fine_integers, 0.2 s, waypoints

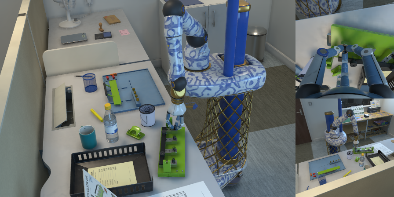R 268 283 66, 8 -2 -100, 61 79 3, 10, tips 0 -12 147, 11 7 146, -12 7 148. Base. Camera 634 1588 1106, -15 -83 -54, -97 22 -6
26805,28297,6631,9835,29005,37,959,0,-1158,14656,1063,673,14605,-1232,711,14765,0,0,0

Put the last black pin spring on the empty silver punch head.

27009,28304,6501,10045,29643,-150,0,0,-708,14504,563,373,14405,-588,425,14451,8,-13,1
